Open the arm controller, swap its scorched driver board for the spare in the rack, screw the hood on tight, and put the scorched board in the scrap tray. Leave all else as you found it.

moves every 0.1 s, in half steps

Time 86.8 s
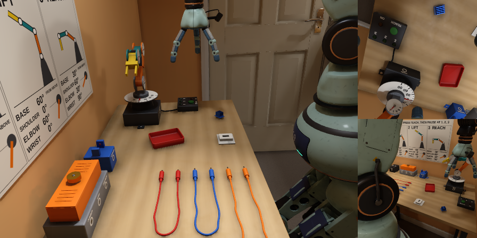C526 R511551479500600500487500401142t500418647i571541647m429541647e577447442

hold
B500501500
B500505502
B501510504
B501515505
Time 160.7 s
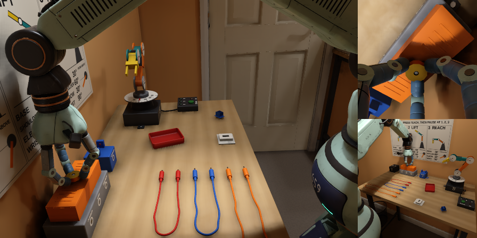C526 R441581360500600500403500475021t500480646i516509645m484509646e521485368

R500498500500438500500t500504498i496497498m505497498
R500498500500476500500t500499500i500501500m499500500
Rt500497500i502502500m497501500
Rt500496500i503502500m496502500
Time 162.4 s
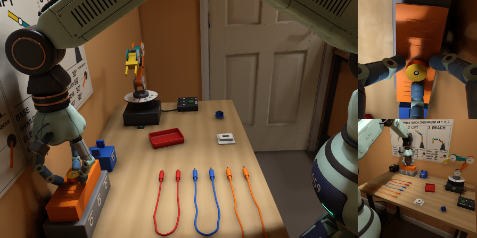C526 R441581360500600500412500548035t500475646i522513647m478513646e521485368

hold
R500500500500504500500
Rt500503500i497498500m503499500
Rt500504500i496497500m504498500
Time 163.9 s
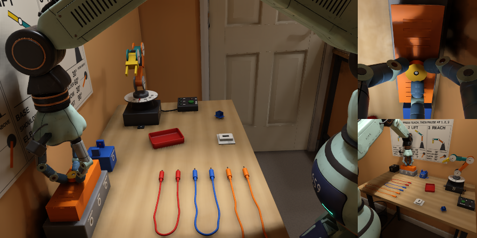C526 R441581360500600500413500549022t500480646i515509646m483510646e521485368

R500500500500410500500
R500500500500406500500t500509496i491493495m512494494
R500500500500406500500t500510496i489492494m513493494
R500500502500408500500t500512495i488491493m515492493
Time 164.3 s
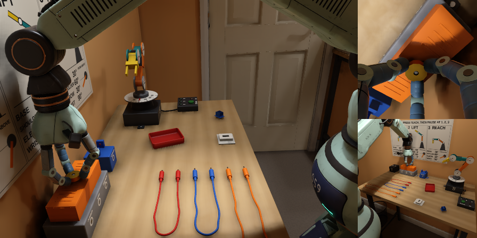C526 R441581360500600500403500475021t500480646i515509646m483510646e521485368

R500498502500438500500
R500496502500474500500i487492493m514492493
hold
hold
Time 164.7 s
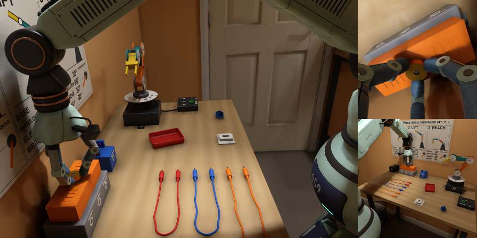C526 R441581360500600500414500449021t500480646i515509646m484510646e521485368

R500496500
R500494500
Ri487491493m513491492
hold
hold
R500500500
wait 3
R502498500t500507497i492495496m508494496
R500494500t500501499i499499499m501499499
R500492502t500498500i502501500m499501500
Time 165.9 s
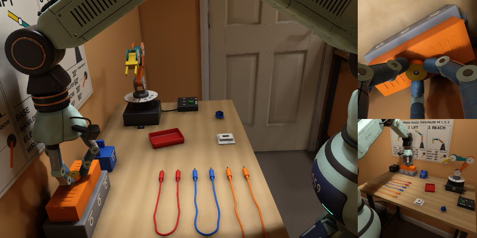C526 R441581359500600500414500449022t500479646i516509646m483510646e521485368

Rt500496500i503502500m497502500
R500496500i503501500
Rt500499500
Rt500499500i503502500m498501500
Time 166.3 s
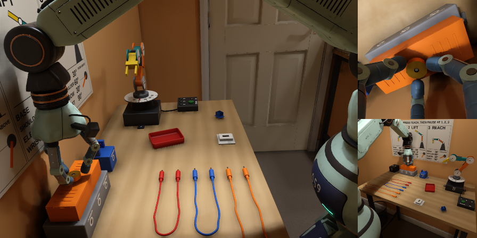C526 R441580360500600500414500449029t500476646i519510646m481512646e521485368

Rm498501500
R500502500i502502500
R502506500
R502508500500516500500
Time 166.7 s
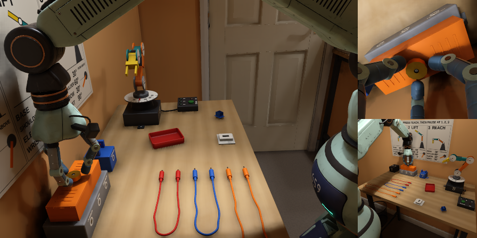C526 R441581360500600500414500449033t500475646i521512646m479513646e521485368

R500504500500552500500m499500500
R500500500500582500500
R500500500500592500500
R500500500500592500500
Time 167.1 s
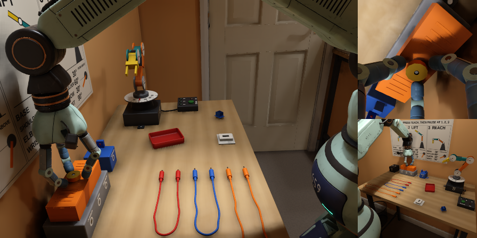C526 R441581360500600500400500500034t500475646i521512646m478513646e521485368

R500500500500594500500
R500500498500580500500
R500500498500544500500
hold
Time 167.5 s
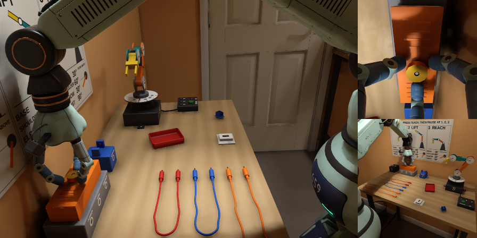C526 R441581359500600500415500552034t500475646i521512646m478513646e521485368

hold
Rt500504500i496498500m503498500
hold
R500500502m503498500
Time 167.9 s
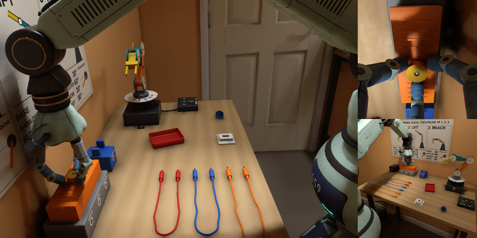C526 R441581359500600500415500552028t500479646i519511646m480511646e521485368

Rt500504500i496498500m504498500
Rt500499500i497498500
Rm504498500
Rt500504499i496498498m504498498
Rt500509497i490494495m510494495
R500502498500486500500t500512496i487492493m513492493
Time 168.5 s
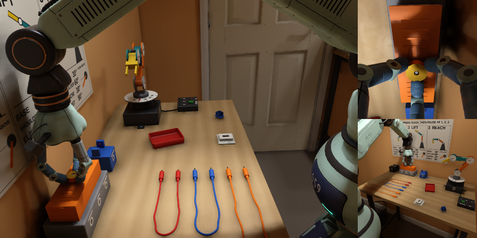C526 R441581360500600500415500552023t500480646i516509646m483510646e521485368

R500500500500448500500i487493493
R500500500500418500500t500510495m514493493
R500500500500408500500t500511495i486492492m515492492
R500500502500406500500t500512495m516492492
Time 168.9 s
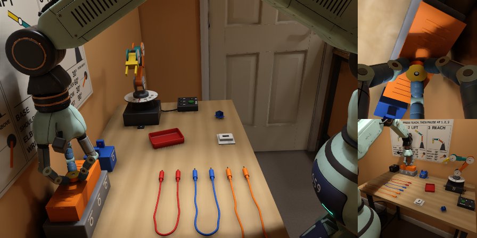C526 R441581359500600500401500511021t500481646i515509646m483509646e521485368

R500500502500406500500
R498500502500420500500t500507497i491495496m509495496
R498500502500456500500t500501499i498500499m501499499
Rt500498500i501501500m498501500
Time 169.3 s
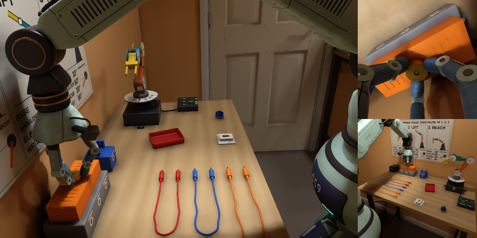C526 R441581360500600500413500450022t500480646i516509646m483510646e521485368

Rt500497500i503502500m496502500
R500500500500500500500t500497500
R500500500
Ri502502500
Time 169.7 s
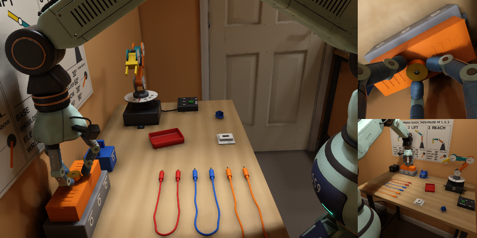C526 R441581360500600500414500449030t500476646i519510646m480511646e521485368

Ri502502500m499501500
Rt500499500i502502500m499501500
Ri502501500
R500500500500516500500
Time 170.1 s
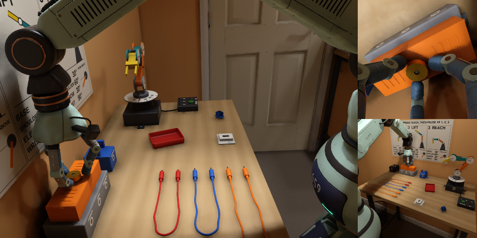C526 R441581360500600500414500449033t500475646i521512646m479512646e521485368

R500500500500552500500
R500500500500582500500
R500500500500592500500
R500500500500592500500
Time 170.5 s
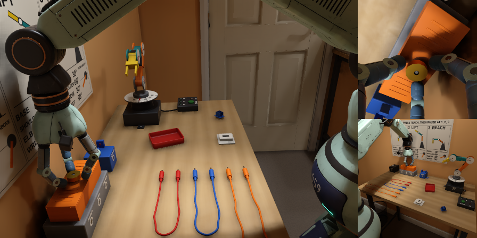C526 R441581360500600500400500509034t500475646i522512646m479512646e521485368

R500500498500594500500
R500500498500582500500
R500500500500544500500
hold
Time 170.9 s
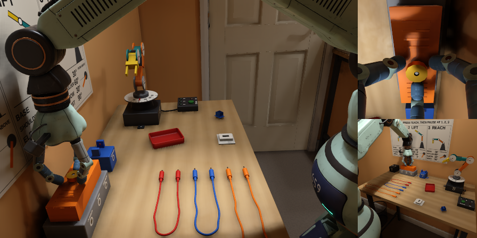C526 R441581359500600500415500552034t500475646i522512646m479512646e521485368

hold
Rt500504500i496498500m503498500
hold
Rt500504500
Rt500504500i496498500m503498500
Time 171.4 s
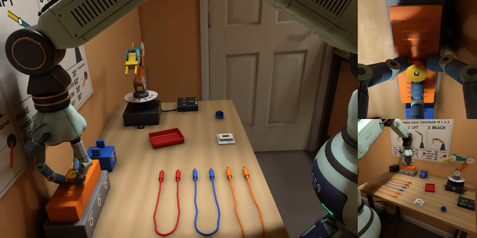C526 R441581360500600500415500552026t500479646i518511646m481511646e521485368

Rt500504500i496498500m503498500
Rt500499500m501500500
Rt500504498i496497498m505497498
Rt500509496i490494494m511494494
Rt500510496i489493494m512493494
Rt500508497i491494495m510494495
hold
Rt500508496i490494495
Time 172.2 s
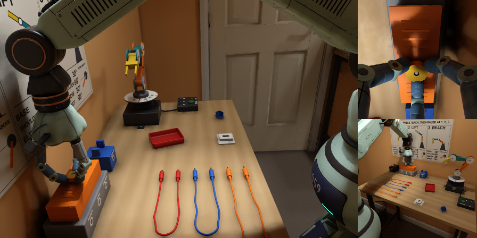C526 R441581360500600500415500552022t500481646i516509646m483510646e521485368

R502500500500486500500m510493495
R502500500500448500500t500509496
R502500500500418500500i490493494m511493494
R500500500500408500500i489492494m512493494
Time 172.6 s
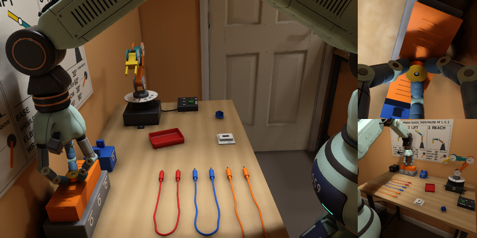C526 R441581359500600500402500520021t500481646i515510646m483510646e521485368

R500500500500406500500t500510496i488491493m514492493
R500498500500404500500t500511495i487491492m514492492
R500498500500422500500
R500500500500458500500
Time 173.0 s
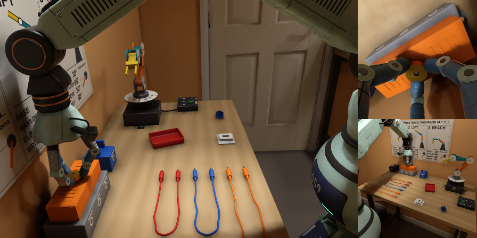C526 R441581359500600500413500451021t500481646i515509646m483509645e521485368

Rt500512495m514492493
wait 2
Rt500507497i492495496m508495496
Rt500501499i499499499m502499499
Rt500498500i501501500m499501500
Rt500496500i503502500m497502500
hold
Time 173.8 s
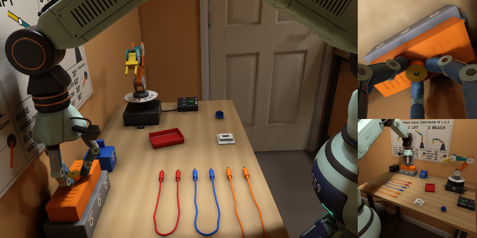C526 R441581359500600500413500450027t500478646i518511646m481511646e521485368

R500500502i502501500m498501500
Rt500498500i503501500
R500500500i503501501m498501501
hold
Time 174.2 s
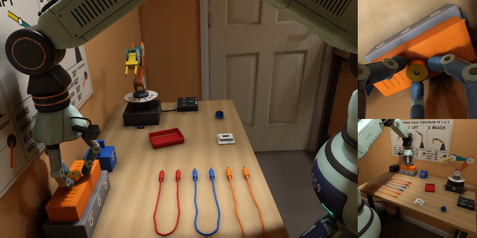C526 R441581360500600500413500450032t500476646i521512646m479512646e521485368

hold
R500500500500514500500t500499500i501501500
R500498500500550500500
R500498500500582500500
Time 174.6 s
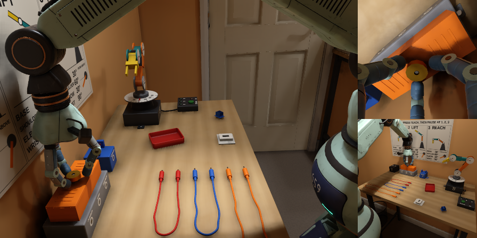C526 R441581360500600500404500474034t500475646i522513646m479512647e521485368

R500500500500592500500
R500500500500594500500
R500500500500594500500
R500500500500580500500
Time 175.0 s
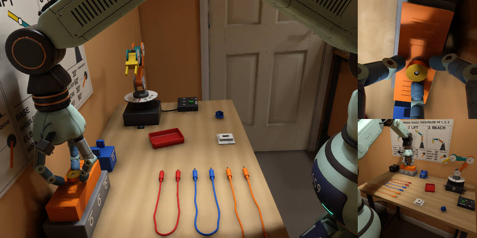C526 R441581360500600500407500536034t500475646i522513646m479512647e521485368

R500500500500542500500
hold
hold
Rt500504500i496498500m504498500
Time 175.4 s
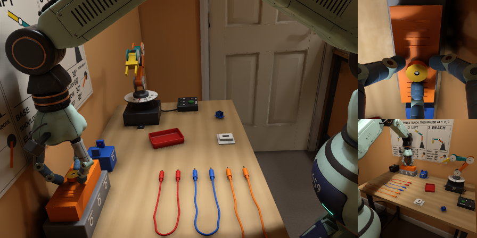C526 R441581360500600500415500552034t500475646i522513646m479512647e521485368

hold
Ri496498500m504497500
Rt500504501i496497500m504497500
R500502500i496497500m500500499
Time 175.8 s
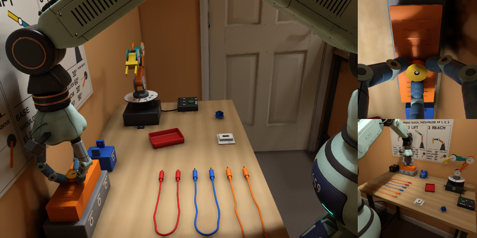C526 R441581360500600500415500552025t500479647i517510647m482510647e521485368

Rt500502500i497498500m500500499
Rt500503498i495498498m507496497
Rt500507496i491495495m512493495
Rt500508496i490494494m514492494
Rt500508496
R500500500500486500500m512493495
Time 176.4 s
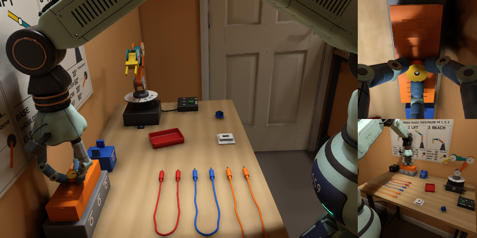C526 R441581360500600500415500552022t500481646i516509646m483510646e521485368

R500500500500450500500
R500500500500418500500
R500500500500406500500t500508497i490494495m513494494
R500500500500406500500t500510496i488493494m514493493
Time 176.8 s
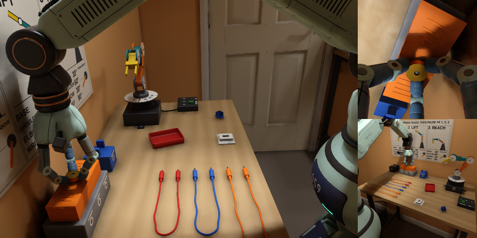C526 R441581360500600500400500502022t500480646i516509646m483509646e521485368

R500500500500406500500t500511495i486492493m516492492
R498500500500420500500t500507497i492495496m510495496
R500500500500458500500t500501500i499499500m502499500
R500500500500488500500t500498500i501501500m498501500
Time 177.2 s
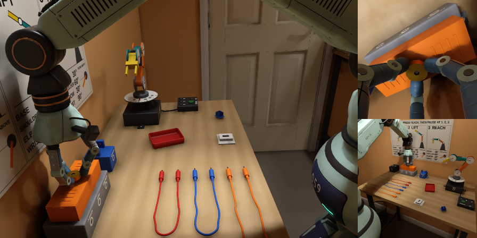C526 R441581360500600500413500450022t500480646i516509646m483509647e521485368

R500500500500498500500t500496500i503502500m497502500
Ri503502500m497502500
hold
Ri503502500m497502500
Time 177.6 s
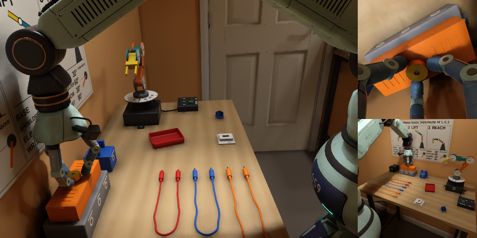C526 R441581360500600500414500449030t500476646i519511646m480511647e521485368

Rt500499500
Ri502501500m499501500
hold
R500500500500516500500t500499500
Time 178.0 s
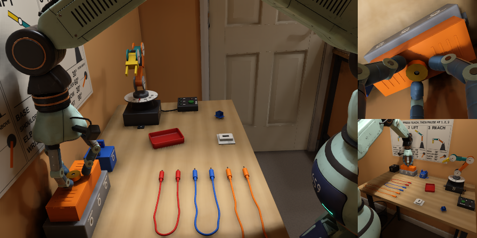C526 R441581360500600500413500451034t500475646i521512646m478512647e521485368

R500500500500552500500
R500500500500582500500
R500500500500592500500
R500500500500594500500
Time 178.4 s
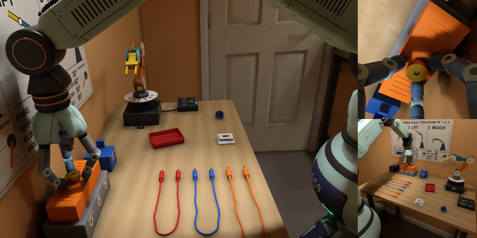C526 R441581360500600500400500509034t500475646i521512646m478512647e521485368

R500500500500596500500
R500500500500578500500
R500500500500542500500
hold
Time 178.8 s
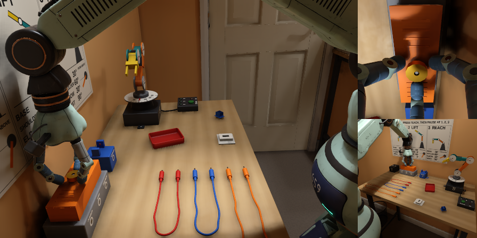C526 R441581360500600500415500552034t500475646i521512646m478512647e521485368

hold
Rt500504500i496498500m505498500
R498500500
Rt500504500i496498500m505497500
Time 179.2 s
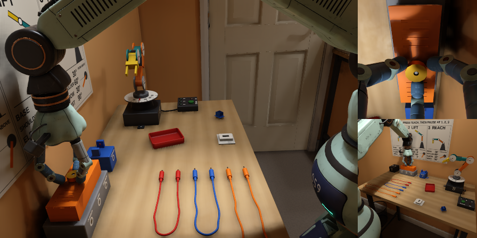C526 R441581360500600500415500552027t500478646i519511646m482511647e521485368

Rt500504500i496498500m504497499
Rt500501499i498499499
Rt500505498i494496497m507496496
Ri494496496m509495495
Rt500507497i493496496m510494495
Rt500508497i492496496m511494495
R500500500
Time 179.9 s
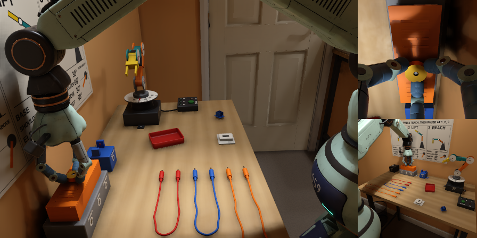C526 R441581360500600500415500552022t500479646i515509645m483510646e521485368

R500500500500486500500
R500500500500448500500
R500500500500418500500
R500500500500408500500i492495496m511493494
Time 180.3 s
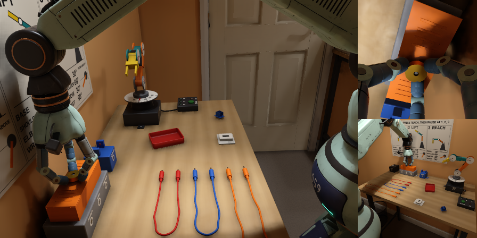C526 R441581360500600500401500511022t500480646i515509645m484510646e521485368

R500500500500404500500t500509496i490494495m513492493
R500500500500406500500t500511495i488494494m514491492
R500498500500420500500i487494494m515491492
R500496502500456500500
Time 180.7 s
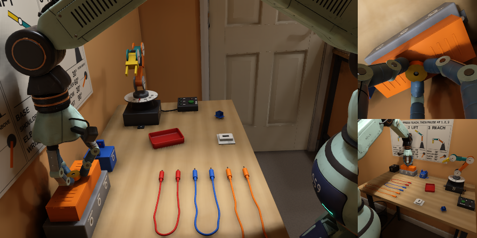C526 R441581359500600500413500451021t500480646i515508645m484509646e521485368

R498494502
hold
hold
R500500500500500500500
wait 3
Rt500508497i491496496m510493495
R500496502t500502499i497499499m503498499
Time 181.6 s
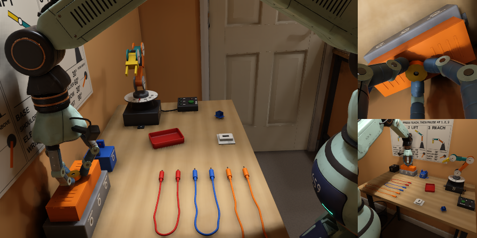C526 R441581359500600500414500449021t500480646i516508645m484510646e521485368

R500494502t500499500i501501500m499501500
Rt500497500i503502500m497502500
Rt500497500
hold
Rt500500499
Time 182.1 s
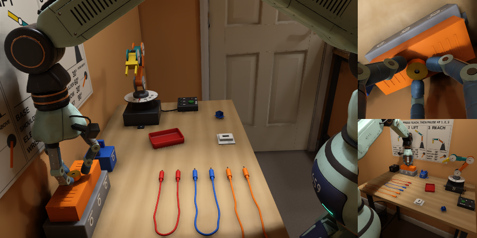C526 R441581360500600500414500449029t500476646i519510646m481512646e521485368

Rt500501500i502501500m498501500
Rt500499500i502502500m498501500
R500504500t500499501i502502501m498501500
R500506500500510500500t500498501i502501501
R500504500500544500500
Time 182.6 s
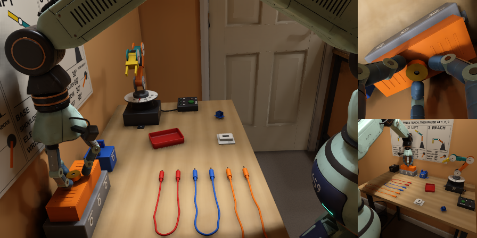C526 R441581360500600500412500452033t500475646i521512646m479513646e521485368

R500500500500578500500m499500500
R500500500500592500500
R500500500500594500500i500501500
R502500500500594500500
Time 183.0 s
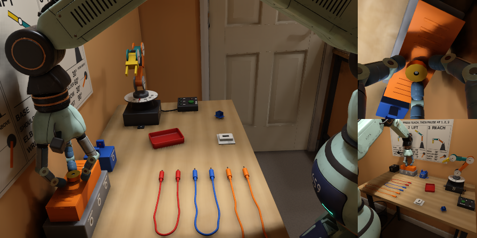C526 R441581360500600500403500523034t500475647i522512647m478513646e521485368

R502500500500586500500
R500500500500550500500
R500500500500518500500
hold
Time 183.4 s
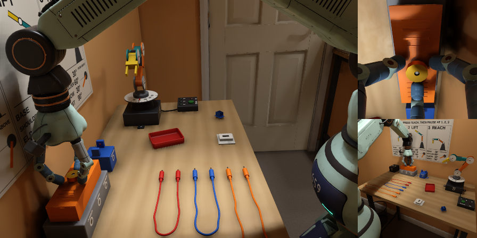C526 R441581360500600500415500553034t500475647i522513647m478513646e521485368

Rt500505500i496497500m504498500
hold
Rt500505500i496497500m504498500
R498500500t500505500i496497500m504498500
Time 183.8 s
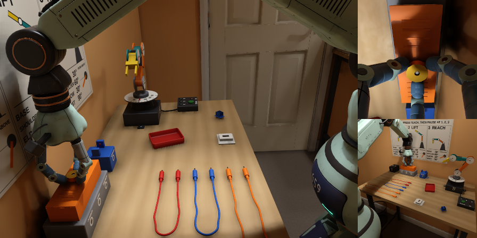C526 R441581360500600500415500553025t500480647i518510647m482511646e521485368

Rt500501499i498499499m501499499
Rt500506497i492496496m507496496
R500500500t500511495i487493493m513492493
Rt500513494i485491491m515491492
Ri486491492
hold
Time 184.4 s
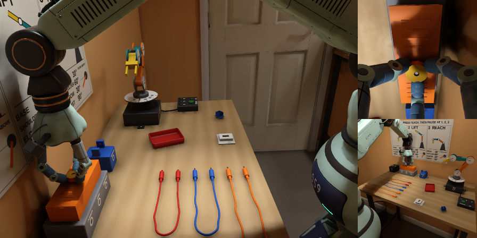C526 R441581360500600500415500552021t500481646i515509646m484510645e521485368

R500498500500490500500
R500498500500456500500
R500498500500422500500
R500498500500408500500
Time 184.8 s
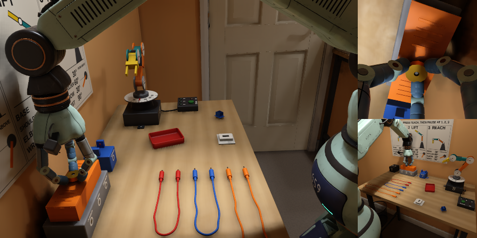C526 R441581360500600500403500524021t500481646i515509646m484510645e521485368

R500498500500406500500
R500498500500406500500
R500498500500414500500t500509496i491493495m509494495
R500498500500450500500t500503499i497498499m503498499
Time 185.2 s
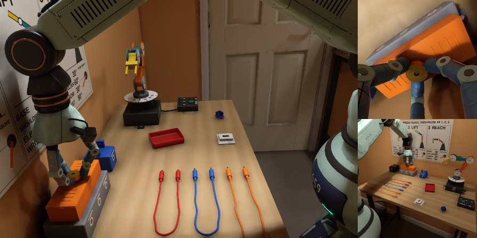C526 R441581360500600500412500452021t500481646i516509646m484510645e521485368

R500498500500482500500t500499500i501501500m499501500
Rt500497500i503502500m497502500
Rt500496500i503502500m497502500
hold
